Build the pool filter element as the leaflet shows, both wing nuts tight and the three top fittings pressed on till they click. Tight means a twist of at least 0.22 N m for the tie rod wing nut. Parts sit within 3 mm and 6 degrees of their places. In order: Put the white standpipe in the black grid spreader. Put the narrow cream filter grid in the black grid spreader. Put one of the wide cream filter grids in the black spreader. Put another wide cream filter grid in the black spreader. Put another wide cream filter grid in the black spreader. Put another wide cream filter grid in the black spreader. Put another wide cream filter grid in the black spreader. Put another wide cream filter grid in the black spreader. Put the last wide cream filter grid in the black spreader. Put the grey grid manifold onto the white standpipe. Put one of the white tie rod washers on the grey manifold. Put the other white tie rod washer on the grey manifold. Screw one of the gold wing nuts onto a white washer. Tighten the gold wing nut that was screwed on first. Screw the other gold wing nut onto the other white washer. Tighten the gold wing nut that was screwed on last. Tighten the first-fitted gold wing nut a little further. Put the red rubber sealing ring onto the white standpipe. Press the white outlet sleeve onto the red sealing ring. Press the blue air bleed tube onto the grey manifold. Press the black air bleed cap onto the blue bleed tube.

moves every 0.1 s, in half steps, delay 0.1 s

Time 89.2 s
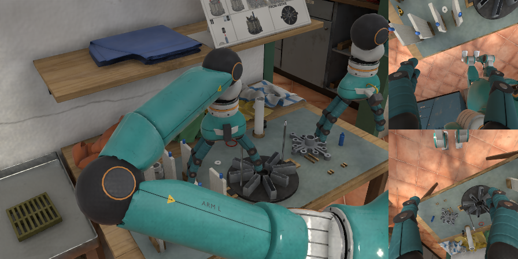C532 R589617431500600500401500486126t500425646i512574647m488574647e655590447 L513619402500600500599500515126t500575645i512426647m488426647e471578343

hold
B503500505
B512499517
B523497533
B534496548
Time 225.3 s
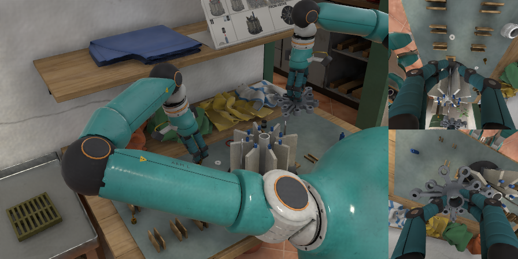C532 R571622490501600500443501418015t500485644i512518646m488517646e641585502 L496635441522597513449500586017t500518645i512483646m488483646e459582362

R437500446498530500500
R437500446500530500500
R437498446500528502500
R440500452500526502500
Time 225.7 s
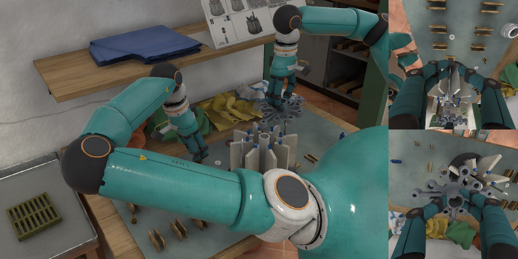C532 R555621476501600500425501434015t500485644i512518646m488517646e622580500 L496635441522597513449500586017t500518645i512483646m488483646e459582362

R450504458500524500500
R465510471500516500500e464492487
R482520485e485500495
R495520495498502502500
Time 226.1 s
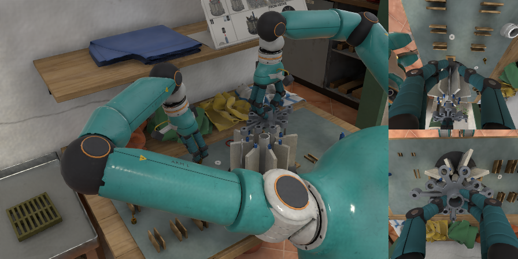C532 R546623468501600500416501446015t500485644i512518646m488517646e613578498 L496635441522597513449500586017t500518645i512483646m488483646e459582362

hold
hold
hold
hold
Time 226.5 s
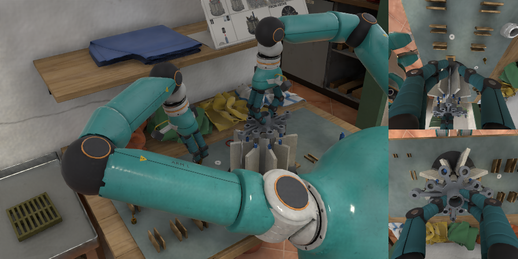C532 R545625468500600500416500446015t500485644i512518646m488517646e613579498 L496635441522597514449499586017t500518645i512483646m488483646e459582362

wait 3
Rt500520491m500478490
R500500502498498502500
R500500502499496506500
R502502502498496509500
R502502502498496509500
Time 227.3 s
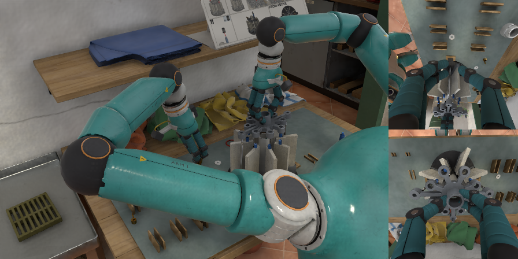C532 R545625468498600499416497445015t500485644i512518646m488517646e614580499 L496635441522597514449500586017t500518645i512483646m488483646e459582362

R500502502497496507500
R500500502497496505500
R500500500499498504500
hold
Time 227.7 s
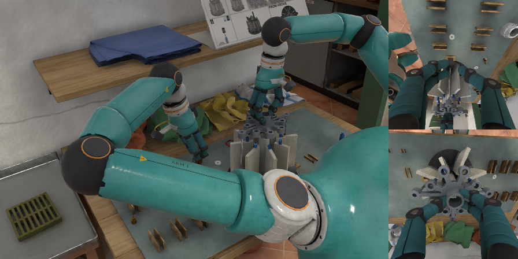C532 R546626469492600497418492443015t500485644i512518646m488517646e617581500 L496635441522597514449500586017t500518645i512483646m488483646e459582362

hold
hold
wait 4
R500500500500498500500
hold
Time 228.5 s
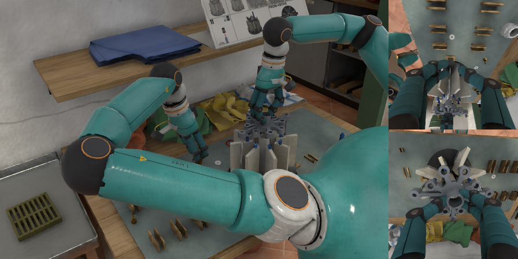C532 R546626469491600497419491443015t500485644i512518646m488517646e618581500 L496635441522597514449499586017t500518645i512483646m488483646e459582362

R500504500
R500506498500498500500
R500506498
R500506500
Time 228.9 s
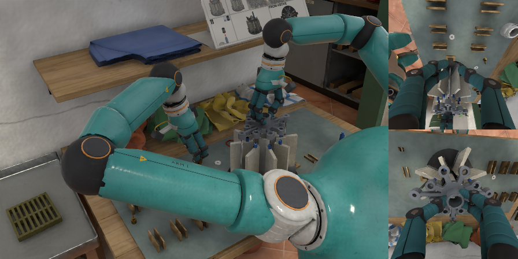C532 R546627468491600497420491441015t500485644i512518646m488517646e618582500 L496635441522597514449500586017t500518645i512483646m488483646e459582362

R500506500
R500506500
R500504500t500520491i500478490m500478489
R500504500
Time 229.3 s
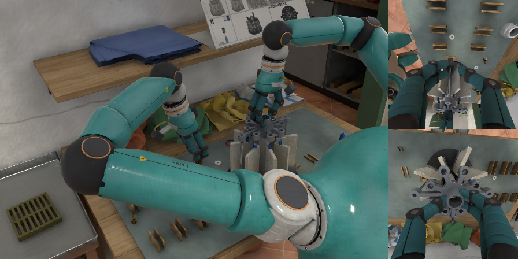C532 R546628468491600497420491441015t500485644i512518646m488517646e618583501 L496635441522597514449500586017t500518645i512483646m488483646e459582362

R500504500
hold
hold
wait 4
R500506500
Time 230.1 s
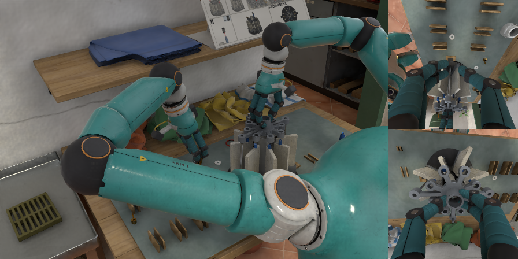C532 R546629469491600497420491441015t500485644i512518646m488516646e618583501 L496635441522597514449500586017t500518645i512483646m488483646e459582362

R500514500500502500500
R500518500
R500516500
R500510500500500498500
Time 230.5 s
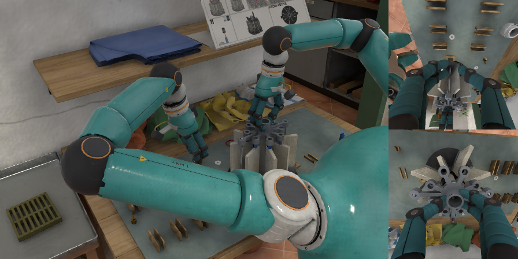C532 R545632469491600497419491442015t500485644i512518646m488516646e618584501 L496635441522597514449500586017t500518645i512483646m488483646e459582362

hold
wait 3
R500502500
R500504500
R500506500
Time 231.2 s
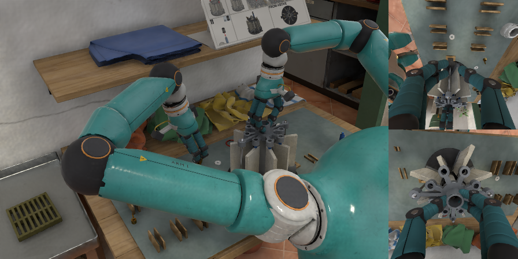C532 R545633469492600497419492442015t500485644i512518646m488516646e617585501 L496635441522597514449499586017t500518645i512483646m488483646e459582362

R500508500
R500508500
R500508500
R500506500
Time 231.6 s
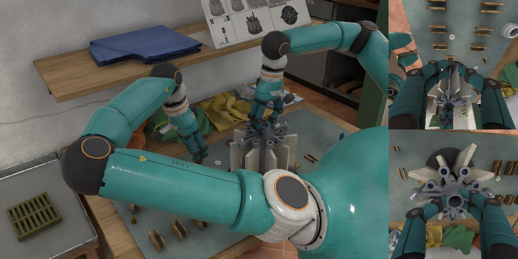C532 R546635469492600497419492442015t500485644i512518646m488516646e617586502 L496635441522597514449500586017t500518645i512483646m488483646e459582362

R500504500
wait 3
Rt500519492
hold
hold
Rt500510496i500489495m500489495
Rt500501500i500500501m500501500
Rt500499500i500502500m500502500
R500500500t500497500i500503500m500503500
Rt500496500i500503500m500504500
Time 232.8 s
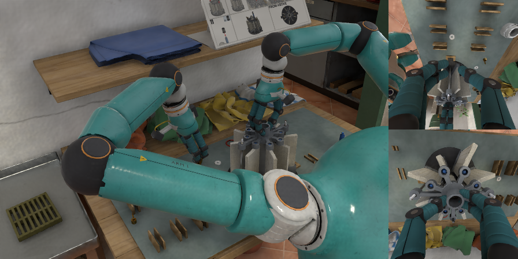C532 R546635469492600497419492442019t500483644i512520646m488518646e617586502 L496635441522597514449499586017t500518645i512483646m488483646e459582362

R500496498t500491500i500508500m500509500
R500482498502500498500t500483501i500517500m500516500
R500466500503500495500i500513500m500513500e491474488
R500450500502498491500e486466483
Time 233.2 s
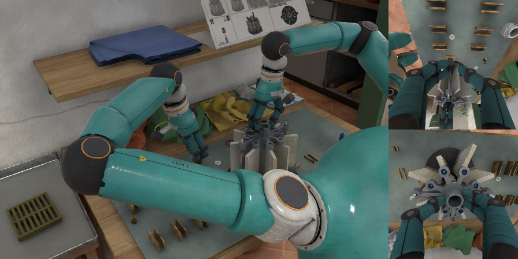C532 R546634468493600497419493442036t500474645i512527647m488526646e617586502 L496635441522597514449500586017t500518645i512483646m488483646e459582362

R502442500504494491500i500502500
R514452509503484495500
R529472520502474500500
R539488528501466504500
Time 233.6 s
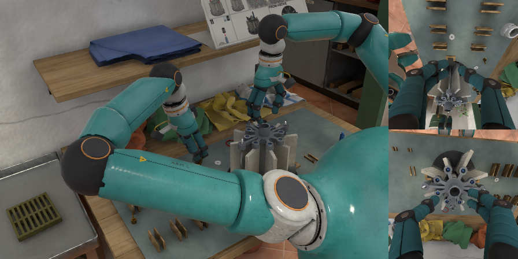C532 R548622470498600499424498435053t500464645i512535646m488535646e617580499 L496635441522597514449499586017t500518645i512483646m488483646e459582362

R541498530501464504500
R541502530499464504500
R541502528499464506500
R541500528499464506500e555514508
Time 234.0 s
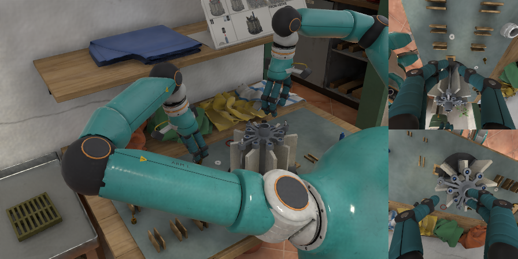C532 R555622475495600499441496419053t500464645i512535646m488535646e626583502 L496635441522597514449499586017t500518645i512483646m488483646e459582362

R539500530499464504500e554512504
R539502530499466504500
R541502528499466506500
R541502528501464506500
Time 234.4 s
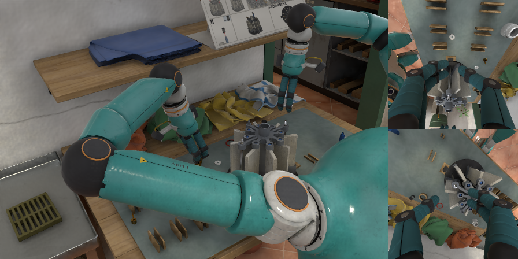C532 R564622482491600496465493407053t500464645i512535646m488535646e638587503 L496635441522597513449500586017t500518645i512483646m488483646e459583362

R541508528501464506500
R539512528501464506500
R539514528501466506500
R539518530502466508500
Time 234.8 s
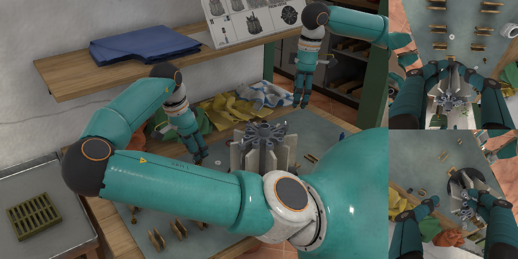C532 R574624488487599494495493400053t500464645i512535646m488535646e652592503 L496635441522597514449499586017t500518645i512483646m488483646e459583362

R539524530502464508500e559516487
R539528530502464508500e558512483
R537530529502466510500
R537530529502466510500
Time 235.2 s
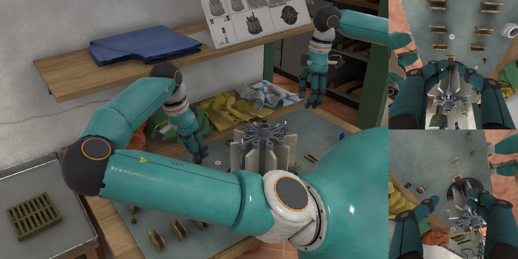C532 R583629495483598491521494402053t500464645i512535646m488535646e665596499 L496635441522597514449499586017t500518645i512483646m488483646e459583362

R538528531502466510500
R535526527502470508500
R529522522503474505500
R522516516503480505500
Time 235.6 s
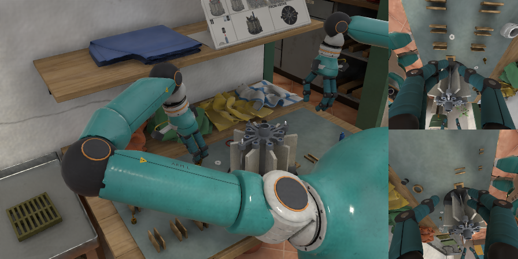C532 R589634500479597488542498409053t500464645i512535646m488535646e673598496 L496635441522597514449499586017t500518645i512483646m488483646e459583362

R515512511501486504500
R508506507
R503502503500498500500
hold
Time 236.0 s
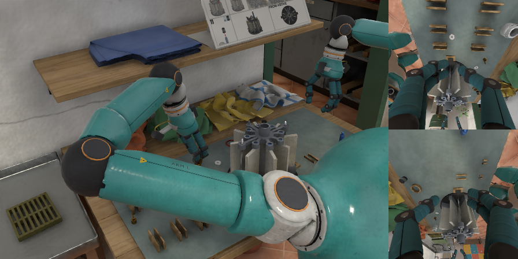C532 R593637503478597486552500414053t500464645i512535646m488535646e676598494 L496635441522597514449499586017t500518645i512483646m488483646e459583362

hold
Lt500503501i500497501m500497501
Lt500517505i500483505m500483504
Lt500533506i500468505m500463505
Lt500547501i500453501m500456501
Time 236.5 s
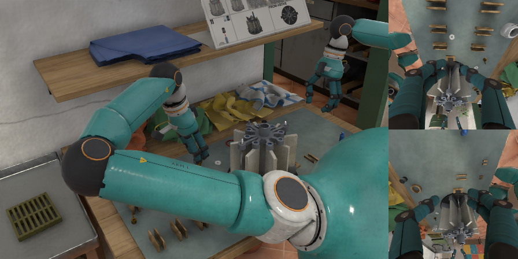C532 R593637503478597487552500414053t500464645i512535646m488535646e676598494 L496635441522597514449499586036t500527648i512474649m488474649e459583362

Lt500542496i500462497m500459496
Lt500525495i500473495
Lt500511496i500487496
hold
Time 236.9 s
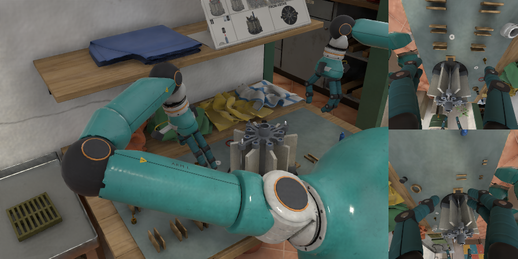C532 R593637503478597487552500414053t500464645i512535646m488535646e676598494 L496635441522597514449499586126t500573647i512429648m488428647e459583362

hold
L500502500500508500500t500493499i500507499m500507499
L500506500500516502500t500488500i500512500m500511500
L500508500501526506500t500489500i500511500m500510500
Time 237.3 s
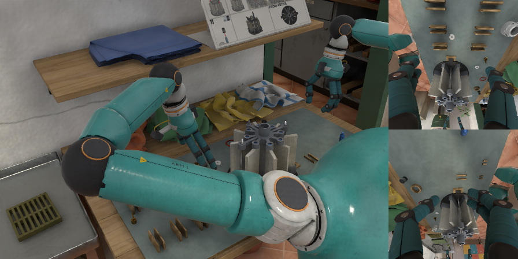C532 R593637503478597487552500414053t500464645i512535646m488535646e676598494 L496635441522597513452499588122t500570646i512431647m488431647e459583363

L500510500501534506500t500491500i500511500m500510500
L500512500501536506500t500493500i500511500m500510500
L500512500502536508500t500494499i500511499m500510499
L500510500502538508500t500495499i500511499m500510499e501494514
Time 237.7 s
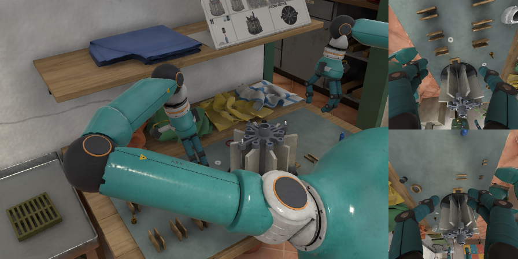C532 R593637503478597487552500414053t500464645i512535646m488535646e676598494 L496637441520598509475497597096t500558646i512446647m488444647e458583365

L500510500501538506500t500494500i500512496m500511499
L500512500501536506500t500493500i500513490m500512493
L500514500502536508500t500491500i500514485m500513489
L500510500502538508500t500491497i500512488m500513486
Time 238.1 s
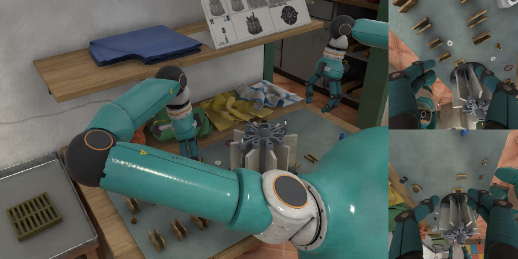C532 R593637503478597486552500414053t500464645i512535646m488535646e677598494 L495640441517598504503495600073t500551646i512462640m488459643e458583368

L502510500501536506500t500491494i500511494m500511490
L500510500501536506500t500491491i500503498m500510495
L500512498502536508500t500488487i500505499m500502498
L500512498501536506500t500489490i500503500m500504500
